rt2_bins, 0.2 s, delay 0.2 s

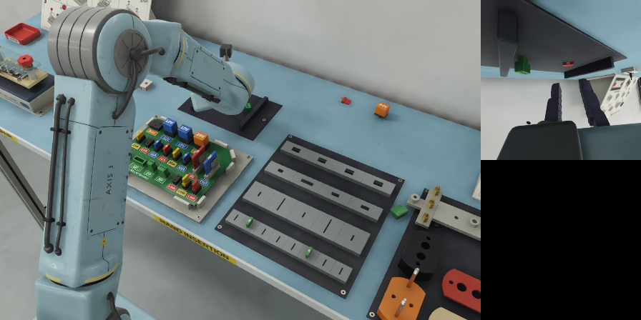R 646 150 51, 56 46 -69, -70 71 -9, 26. Camera 12 -327 703, 55 39 -74, 53 -84 -5

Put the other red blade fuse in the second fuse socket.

0 128 128 125 128 127 126 164
